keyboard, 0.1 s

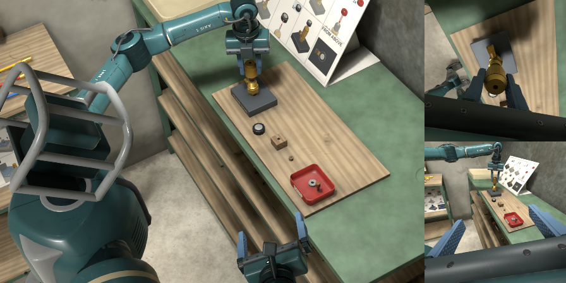R -19 1166 791, -4 20 98, 95 -30 10, 110. L -46 1296 1396, 0 100 -1, 100 0 -9, 33. Base. Camera 2277, -9 75 66, 99 11 0

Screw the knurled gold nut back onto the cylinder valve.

L> d1 x33
